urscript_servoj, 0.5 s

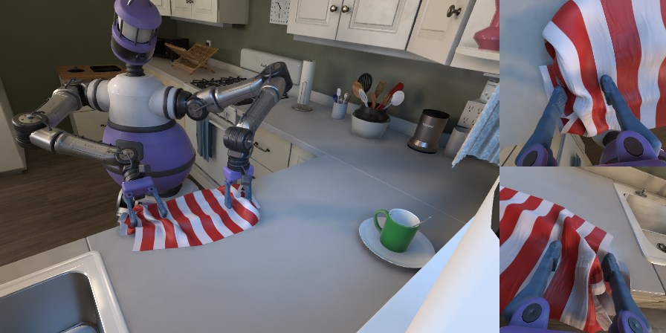R joints 84 -9 -102 83 20 -50 -97, 514 248 935, 67 60 -44, 67 -74 0, 69. L joints -3 116 -12 116 104 -64 62, 374 485 933, 7 6 -100, 64 -77 0, 58. Torso joints 189. Camera 1100 587 1471, -87 -9 -49, -14 99 7
servoj([1.4704, -0.1494, -1.7722, 1.4565, 0.3507, -0.8783, -1.6941]) # right
rq_move(80) # right
servoj([-0.0610, 2.0257, -0.2029, 2.0262, 1.8080, -1.1093, 1.0804]) # left
rq_move(106) # left
set_torso([0.189])

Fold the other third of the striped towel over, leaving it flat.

servoj([1.4717, -0.2500, -1.7877, 1.1994, 0.4486, -0.6923, -1.8005]) # right
servoj([-0.1709, 2.0001, -0.1120, 1.9032, 1.8224, -1.1269, 1.0467]) # left
